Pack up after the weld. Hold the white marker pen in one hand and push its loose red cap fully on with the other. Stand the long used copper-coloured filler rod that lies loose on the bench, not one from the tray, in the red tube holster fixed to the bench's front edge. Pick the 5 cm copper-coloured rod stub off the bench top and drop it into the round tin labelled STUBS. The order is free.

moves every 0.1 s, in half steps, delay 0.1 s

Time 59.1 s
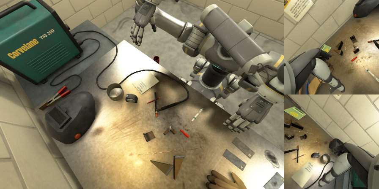C564 R494597364500600500429500429081t513490603i518589604m503590605r489590602l476588586e490611431 L571623285500600500571500571081t513510603i518411604m503410605r489410602l476412586e647614262

hold
Rm500499500
Ri498500500m500484499r500491501l500498501
Ri496500500m500463488r500464495l502480506
Ri496500500m501453468r502446473l505455497
Ri497500500m502465463r502457456l506449473
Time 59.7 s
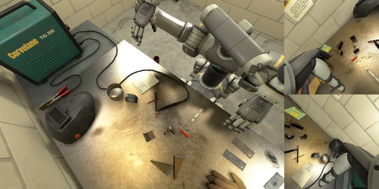C564 R494597364500600500429500429078t513490603i516589604m503571603r489576603l477582589e490611431 L571623285500600500571500571081t513510603i518411604m503410605r489410602l476412586e647614262

Rl503468461
Rl502490471
Rm500499494l500500486
Rr500500496l501500495
